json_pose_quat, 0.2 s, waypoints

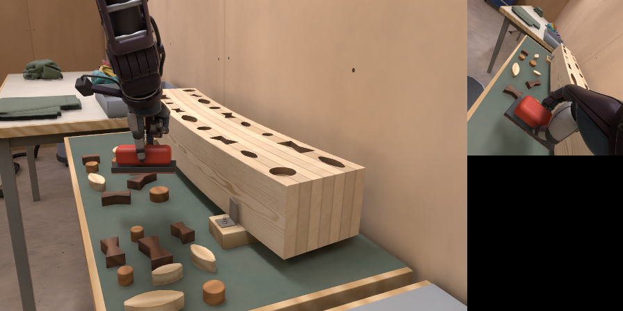R 244 -317 898, 1 0 -100, 72 70 0, 26, tips 13 20 104, 20 58 105, 6 59 105, -8 36 47, -18 35 43. Base. Camera -178 -921 1126, 70 64 -31, 68 -73 1
{"arm": {"position": [0.244, -0.317, 0.898], "rotation": [0.004, 0.389, 0.921, 0.001], "gripper": 0.026, "thumb": [0.013, 0.020, 0.104], "index": [0.020, 0.058, 0.105], "middle": [0.006, 0.059, 0.105], "ring": [-0.008, 0.036, 0.047], "little": [-0.018, 0.035, 0.043]}, "base": [0.000, 0.000, 0.000]}

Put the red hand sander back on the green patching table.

{"arm": {"position": [0.228, -0.310, 0.843], "rotation": [0.002, 0.253, 0.967, 0.002], "gripper": 0.011, "thumb": [0.018, 0.054, 0.089], "index": [0.018, 0.040, 0.099], "middle": [0.004, 0.042, 0.098], "little": [-0.018, 0.034, 0.044]}}
